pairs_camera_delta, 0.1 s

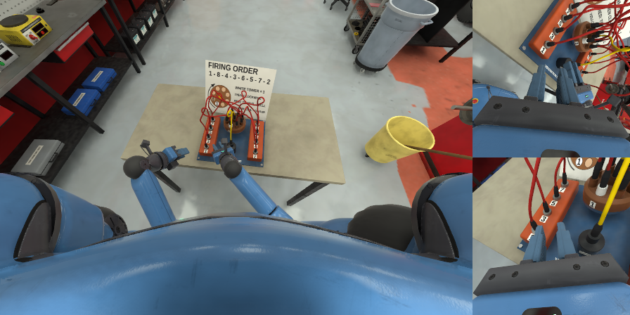R -97 -60 816, -38 -49 79, 90 -38 20, 23. L -235 -20 704, 35 -23 91, 74 -53 -42, 23. Base. Head 0 63. Camera 832, 0 -45 -89

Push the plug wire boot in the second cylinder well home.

R: position x=+0 y=+0 z=+0 rotation rx=+0.0 ry=-0.1 rz=+0.0 | L: position x=+0 y=+0 z=+0
